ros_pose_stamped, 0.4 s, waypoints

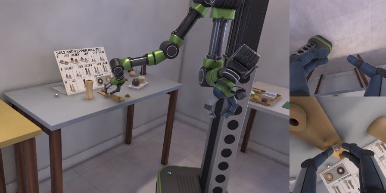R 626 -171 32, 49 -31 -82, 83 45 32, 20, tips 0 -19 146, 12 18 147, -12 17 146. L 120 553 232, 0 0 -100, 87 50 0, 42, tips 0 30 129, 12 -29 131, -12 -29 131. Base. Camera 418 1408 605, -2 -94 -35, -100 -1 9
right_pose: {position: {x: 0.6263, y: -0.1711, z: 0.0323}, orientation: {x: 0.524, y: 0.797, z: 0.006, w: 0.301}}
right_gripper: {position: 0.0198}
right_thumb: {thumb_x: 0.0000, thumb_y: -0.0192, thumb_z: 0.1457}
right_index: {index_x: 0.0115, index_y: 0.0180, index_z: 0.1465}
right_middle: {middle_x: -0.0115, middle_y: 0.0174, middle_z: 0.1462}
left_pose: {position: {x: 0.1199, y: 0.5530, z: 0.2325}, orientation: {x: 0.501, y: 0.865, z: -0.002, w: 0.001}}
left_gripper: {position: 0.0416}
left_thumb: {thumb_x: 0.0000, thumb_y: 0.0301, thumb_z: 0.1294}
left_index: {index_x: 0.0115, index_y: -0.0287, index_z: 0.1308}
left_middle: {middle_x: -0.0115, middle_y: -0.0286, middle_z: 0.1307}
base: {forward: 0.0000, left: 0.0000, turn_left: 0.000}

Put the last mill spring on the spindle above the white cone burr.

right_pose: {position: {x: 0.6263, y: -0.1708, z: 0.0314}, orientation: {x: 0.524, y: 0.797, z: 0.006, w: 0.300}}
right_gripper: {position: 0.0092}
right_thumb: {thumb_x: 0.0000, thumb_y: -0.0132, thumb_z: 0.1457}
right_index: {index_x: 0.0115, index_y: 0.0130, index_z: 0.1465}
right_middle: {middle_x: -0.0115, middle_y: 0.0134, middle_z: 0.1472}
left_pose: {position: {x: 0.1198, y: 0.5532, z: 0.2323}, orientation: {x: 0.501, y: 0.865, z: -0.002, w: 0.001}}
left_gripper: {position: 0.0417}
left_thumb: {thumb_x: 0.0000, thumb_y: 0.0301, thumb_z: 0.1293}
left_index: {index_x: 0.0115, index_y: -0.0285, index_z: 0.1308}
left_middle: {middle_x: -0.0115, middle_y: -0.0283, middle_z: 0.1307}
base: {forward: -0.0001, left: 0.0002, turn_left: 0.000}
